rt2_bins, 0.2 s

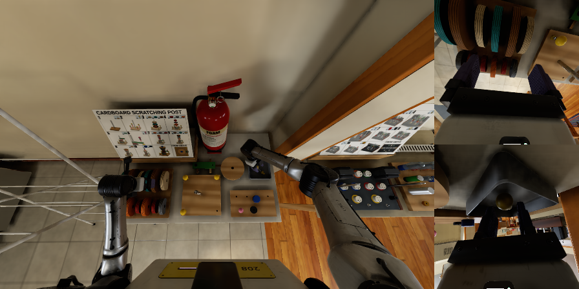R 405 -243 17, -39 -42 -82, 74 -67 0, 38. L 287 347 189, 14 1 -99, 1 -100 0, 94. Base. Head 0 69. Camera 216 0 872, 36 0 -93, 0 -100 0

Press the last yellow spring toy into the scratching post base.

0 128 128 125 128 128 128 151 128 128 128 128 128 128 0 128 128 128 128 128
